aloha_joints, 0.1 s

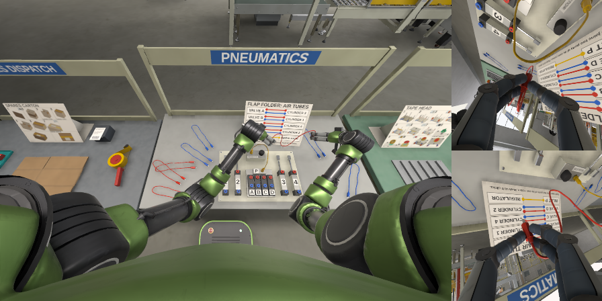R joints 41 14 101 16 -71 -130, 582 -478 272, 58 44 -68, -37 89 26, 3, tips 0 -9 145, 12 12 147, -12 9 146. L joints -40 22 91 -12 -71 -97, 547 -230 275, 8 -69 -72, 89 37 -26, 3, tips 0 10 144, 12 -8 146, -12 -12 146. Torso joints 798. Base. Head 0 60. Camera 100 5 937, 50 0 -87, 0 -100 0
[-0.704, 0.380, 1.593, -0.204, -1.232, -1.690, 0.02, 0.000, 0.010, 0.144, 0.012, -0.008, 0.146, -0.012, -0.012, 0.146, 0.711, 0.238, 1.760, 0.287, -1.237, -2.272, 0.03, 0.000, -0.009, 0.145, 0.012, 0.012, 0.147, -0.012, 0.009, 0.146, 0.798, 0.000, 0.000, 0.000, 0.002, 1.046]

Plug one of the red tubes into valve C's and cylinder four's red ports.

[-0.707, 0.384, 1.587, -0.208, -1.232, -1.687, 0.00, 0.000, -0.004, 0.137, 0.012, 0.004, 0.141, -0.012, 0.000, 0.141, 0.715, 0.241, 1.754, 0.292, -1.236, -2.275, 0.00, 0.000, 0.006, 0.137, 0.012, -0.003, 0.141, -0.012, -0.002, 0.141, 0.798, 0.000, 0.020, 0.000, 0.002, 1.046]
